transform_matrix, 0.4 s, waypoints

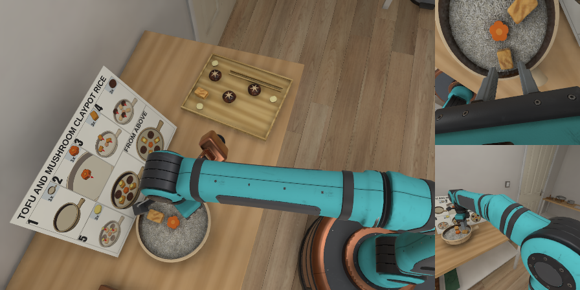R 714 49 113, 0 -1 -100, 83 -56 0, 35. Camera 528 192 898, 17 -37 -91, -97 -25 -8
matrix: 0.560 0.829 0.001 0.714 0.829 -0.560 -0.005 0.049 -0.004 0.004 -1.000 0.113; gripper: 0.035

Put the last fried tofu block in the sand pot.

matrix: 0.269 0.963 -0.001 0.726 0.963 -0.269 -0.003 -0.017 -0.003 0.000 -1.000 0.111; gripper: 0.041
